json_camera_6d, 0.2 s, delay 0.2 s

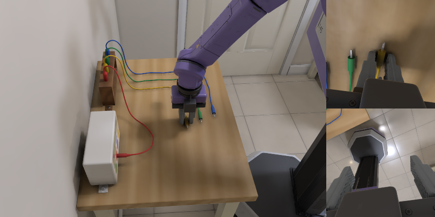R 259 -477 867, 0 67 74, 17 -73 66, 94. L 72 31 891, 0 67 74, -100 4 -4, 18. Base. Camera 693, 0 -67 -74
{"right": {"position": [0.259, -0.477, 0.867], "rotation": [-0.986, -0.122, 0.114, 0.167, -0.730, 0.663], "gripper": 0.094}, "left": {"position": [0.072, 0.031, 0.891], "rotation": [0.053, 0.741, -0.670, -0.999, 0.040, -0.035], "gripper": 0.018}, "base": [0.000, 0.000, 0.000]}

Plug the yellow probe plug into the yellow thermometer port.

{"right": {"position": [0.259, -0.477, 0.867], "rotation": [-0.986, -0.122, 0.114, 0.167, -0.730, 0.663], "gripper": 0.094}, "left": {"position": [0.063, 0.023, 0.876], "rotation": [0.014, 0.742, -0.671, -1.000, 0.011, -0.008], "gripper": 0.000}, "base": [0.000, 0.000, -0.001]}
